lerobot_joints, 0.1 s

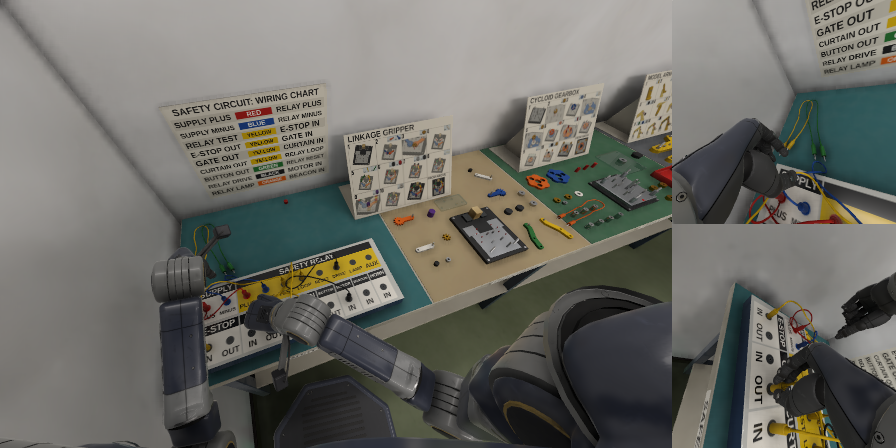R joints -25 2 -29 103 1 -64 -18, 318 114 72, 22 -3 -98, 36 93 5, 3, tips 15 36 124, 24 54 125, 6 54 125, -10 43 56, -22 42 51. L joints -16 4 14 117 -23 -84 47, 454 253 152, 19 -10 -98, -68 -73 -6, 12, tips 15 -28 124, 15 -66 126, 7 -43 74, -10 -40 66, -21 -39 60. Torso joints 704. Base. Head -11 52. Camera 105 -14 709, 61 -12 -78, -19 -98 0
{"right_j1.pos": -24.5, "right_j2.pos": 2.3, "right_j3.pos": -29.3, "right_j4.pos": 103.3, "right_j5.pos": 0.8, "right_j6.pos": -63.9, "right_j7.pos": -18.3, "right_grip.pos": 3, "right_thumb_x.pos": 14.7, "right_thumb_y.pos": 35.9, "right_thumb_z.pos": 123.9, "right_index_x.pos": 23.9, "right_index_y.pos": 53.6, "right_index_z.pos": 125.3, "right_middle_x.pos": 6.1, "right_middle_y.pos": 53.8, "right_middle_z.pos": 124.9, "right_ring_x.pos": -10.5, "right_ring_y.pos": 43.2, "right_ring_z.pos": 55.6, "right_little_x.pos": -22.1, "right_little_y.pos": 41.9, "right_little_z.pos": 50.7, "left_j1.pos": -16.1, "left_j2.pos": 3.7, "left_j3.pos": 14.3, "left_j4.pos": 117.3, "left_j5.pos": -23.3, "left_j6.pos": -84.5, "left_j7.pos": 47.0, "left_grip.pos": 13, "left_thumb_x.pos": 14.6, "left_thumb_y.pos": -27.5, "left_thumb_z.pos": 124.3, "left_index_x.pos": 15.0, "left_index_y.pos": -65.8, "left_index_z.pos": 125.7, "left_middle_x.pos": 6.6, "left_middle_y.pos": -43.2, "left_middle_z.pos": 73.8, "left_ring_x.pos": -10.0, "left_ring_y.pos": -40.3, "left_ring_z.pos": 66.2, "left_little_x.pos": -21.5, "left_little_y.pos": -38.8, "left_little_z.pos": 59.8, "t1.pos": 703.5, "forward.pos": 0.0, "left.pos": 0.0, "turn_left.pos": 0.0, "pan.pos": -11.0, "tilt.pos": 51.5}

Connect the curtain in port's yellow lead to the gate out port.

{"right_j1.pos": -24.5, "right_j2.pos": 2.1, "right_j3.pos": -29.3, "right_j4.pos": 102.7, "right_j5.pos": 0.8, "right_j6.pos": -63.8, "right_j7.pos": -18.3, "right_grip.pos": 0, "right_thumb_x.pos": 15.2, "right_thumb_y.pos": 43.0, "right_thumb_z.pos": 121.9, "right_index_x.pos": 23.4, "right_index_y.pos": 49.6, "right_index_z.pos": 123.8, "right_middle_x.pos": 5.5, "right_middle_y.pos": 50.3, "right_middle_z.pos": 123.4, "right_ring_x.pos": -10.7, "right_ring_y.pos": 43.5, "right_ring_z.pos": 55.4, "right_little_x.pos": -21.4, "right_little_y.pos": 41.0, "right_little_z.pos": 51.5, "left_j1.pos": -14.5, "left_j2.pos": 2.6, "left_j3.pos": 15.1, "left_j4.pos": 117.9, "left_j5.pos": -18.2, "left_j6.pos": -80.3, "left_j7.pos": 36.8, "left_grip.pos": 13, "left_thumb_x.pos": 14.7, "left_thumb_y.pos": -27.6, "left_thumb_z.pos": 124.4, "left_index_x.pos": 15.0, "left_index_y.pos": -65.2, "left_index_z.pos": 125.7, "left_middle_x.pos": 6.5, "left_middle_y.pos": -43.3, "left_middle_z.pos": 73.7, "left_ring_x.pos": -10.1, "left_ring_y.pos": -40.4, "left_ring_z.pos": 66.3, "left_little_x.pos": -21.3, "left_little_y.pos": -38.8, "left_little_z.pos": 59.8, "t1.pos": 703.0, "forward.pos": 0.0, "left.pos": 0.0, "turn_left.pos": 0.0, "pan.pos": -10.9, "tilt.pos": 51.5}
